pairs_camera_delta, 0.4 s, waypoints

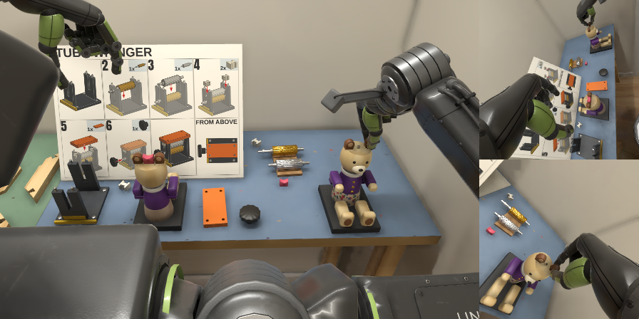R 245 -39 659, 22 70 68, -6 -68 73, 0, tips 16 35 124, 16 56 126, 7 45 63, -10 43 56, -22 42 51. L -224 -130 524, 0 78 63, -80 38 -47, 43, tips 15 -7 124, 15 -86 125, 6 -43 74, -10 -41 65, -21 -39 60. Camera 546, 0 -78 -62

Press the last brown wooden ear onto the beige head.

R: position x=+0 y=+1 z=+1 grip=-1 thumb thumb_x=+2 thumb_y=+14 thumb_z=-5 index index_x=+3 index_y=-15 index_z=-6 middle middle_x=+0 middle_y=+0 middle_z=+1 ring ring_x=+0 ring_y=-1 ring_z=+0 little little_x=+0 little_y=+0 little_z=+0 | L: position x=+0 y=+0 z=+0 grip=+1 thumb thumb_x=+0 thumb_y=+1 thumb_z=+0 index index_x=+0 index_y=-1 index_z=+0 middle middle_x=+0 middle_y=+0 middle_z=+0 ring ring_x=+0 ring_y=+0 ring_z=+0 little little_x=+0 little_y=+0 little_z=+0
